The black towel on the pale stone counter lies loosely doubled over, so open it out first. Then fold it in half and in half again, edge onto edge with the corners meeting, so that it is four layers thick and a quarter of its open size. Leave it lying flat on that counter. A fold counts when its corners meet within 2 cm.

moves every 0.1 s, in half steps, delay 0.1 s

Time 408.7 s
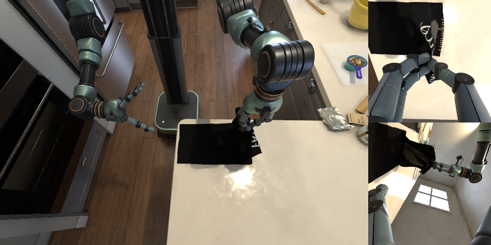C562 R460619322599508490511406533126t500422644i512604628m488603628e400589404 L542617307500600497600499494000t500505646i512493647m488494648e534576387

hold
hold
hold
hold
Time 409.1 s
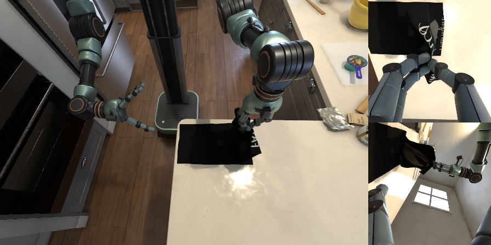C562 R460619322599508490511406533126t500422644i512604628m488603628e400589404 L542617307501600496600499494000t500505646i512493647m488494648e534576387

hold
hold
hold
hold
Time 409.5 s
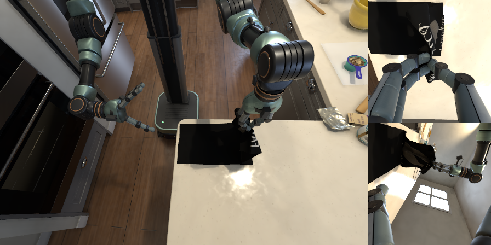C562 R460619322599508490511406533126t500422644i512604628m488603628e400589404 L542617307501600496600499494000t500505646i512493647m488494648e534576387

hold
hold
hold
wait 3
L492494502
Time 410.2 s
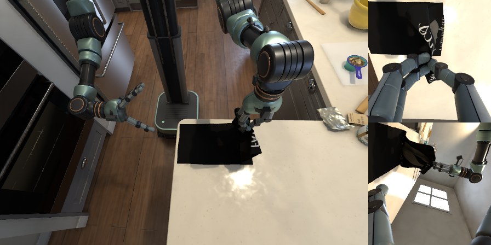C562 R460619322599508490511406533126t500422644i512604628m488603628e400589404 L542617307501600496600499494000t500505646i512493647m488494648e534576387

L488494502
L480494502
L476494502
L471494502
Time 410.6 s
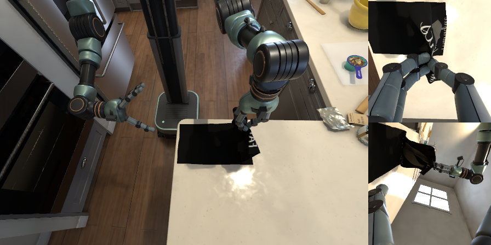C562 R460619322599508490511406533126t500422644i512604628m488603628e400589404 L539616307500600496600499494000t500505646i512493647m488494648e533577386

L470496503
L470498503
L472498504498500501500
L474500503
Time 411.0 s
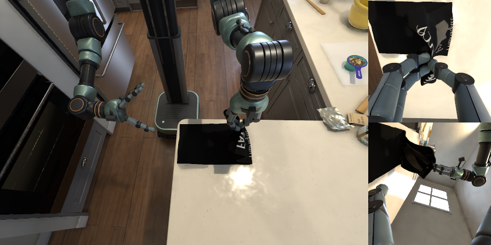C562 R460619322599508490511406533126t500422644i512604628m488603628e400589404 L532616307501600496600499494000t500505646i512493647m488494648e529578386

L477502504
L481502504
L484502504501502502500
L490500503
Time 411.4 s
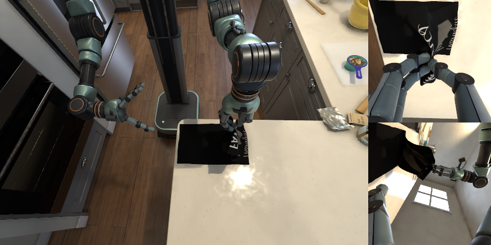C562 R460619322599508490511406533126t500422644i512604628m488603628e400589404 L528617307500600496600500493000t500505646i512493647m488494648e526579387

L497498502500500500500
hold
hold
hold
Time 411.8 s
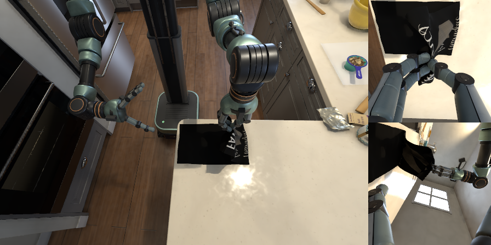C562 R460619322599508490511406533126t500422644i512604628m488603628e400589404 L527617307499600496600500493000t500505646i512493647m488494648e525579387

hold
hold
hold
hold
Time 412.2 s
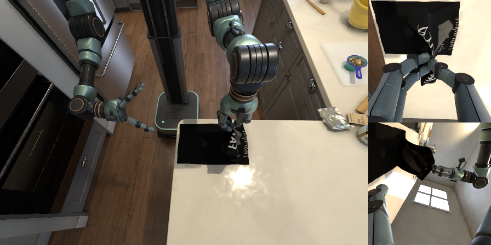C562 R460619322599508490511406533126t500422644i512604628m488603628e400589404 L527617307499600496600500493000t500505646i512493647m488494648e525579387

hold
hold
hold
hold
hold
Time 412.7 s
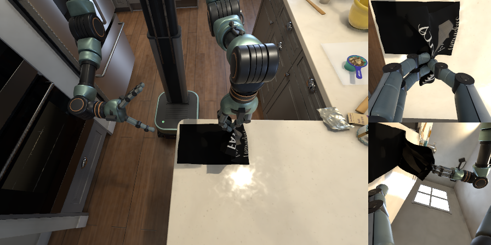C562 R460619322599508490511406533126t500422644i512604628m488603628e400589404 L527617307499600496600500493000t500505646i512493647m488494648e525579387

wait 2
L497502506
L495510507
L492516509
L490520510
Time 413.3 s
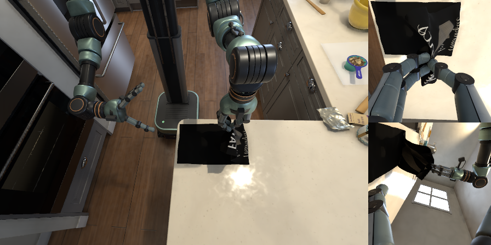C562 R460619322599508490511406533126t500422644i512604628m488603628e400589404 L527618308499600496600500493000t500505646i512493647m488494648e525580387

L488522511
L486526512
L485526511
L484526509
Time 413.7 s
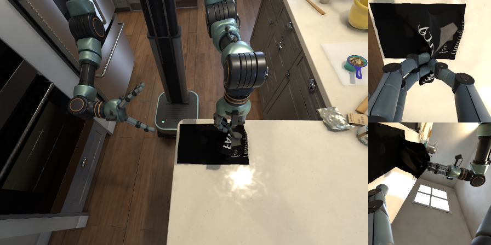C562 R460619322599508490511406533126t500422644i512604628m488603628e400589404 L525624310500600496600500493000t500505646i512493647m488494648e524583390

L483524507
L485522506
L483522507
L483522507
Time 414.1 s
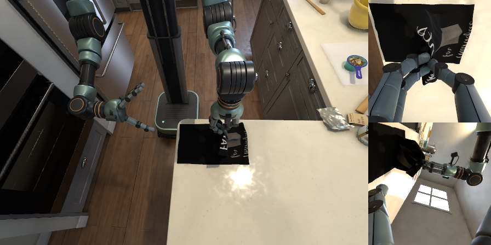C562 R460619322599508490511406533126t500422644i512604628m488603628e400589404 L521630311499600496600500493000t500505646i512493647m488494648e522585392

L482522505
L481520506
L480520505
L479522503
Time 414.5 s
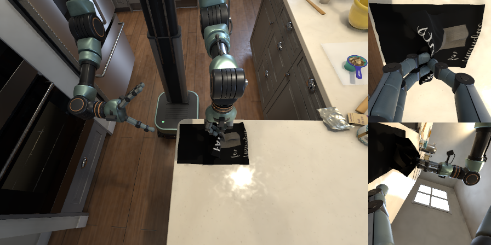C562 R460619322599508490511406533126t500422644i512604628m488603628e400589404 L518635312499600496600500493000t500505646i512493647m488494648e519587393

L478522506
L476520507
L478516506
L480514505
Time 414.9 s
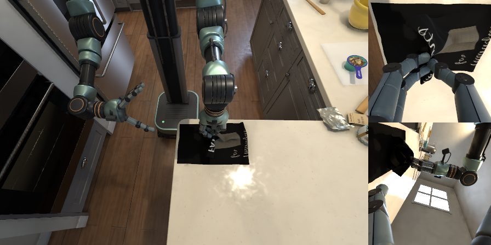C562 R460619322599508490511406533126t500422644i512604628m488603628e400589404 L513640312499600496600500493000t500505646i512493647m488494648e516588394

L481512504
L486508503
hold
hold
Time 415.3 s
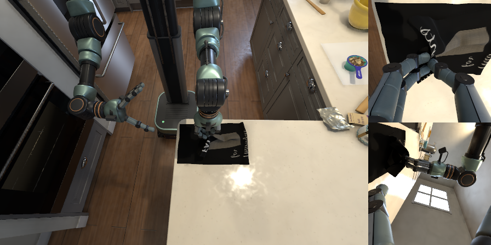C562 R459619322599508490511406533126t500422644i512604628m488603628e400589404 L509643313499600496600500493000t500505646i512493647m488494648e513588395

L501498502
hold
hold
hold
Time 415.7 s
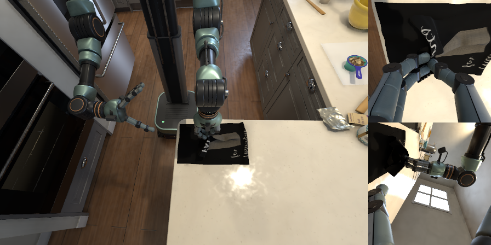C562 R460619322599508490511406533126t500422644i512604628m488603628e400589404 L509644312499600496600500493000t500505646i512493647m488494648e513588395

hold
hold
hold
hold
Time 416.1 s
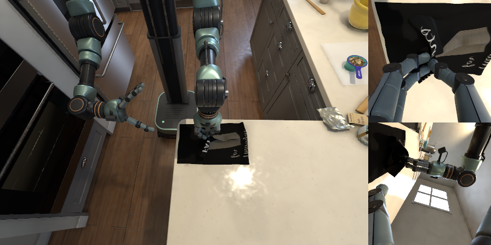C562 R459619322599508490511406533126t500422644i512604628m488603628e400589404 L509644312499600496600500493000t500505646i512493647m488494648e513588395

hold
hold
hold
hold
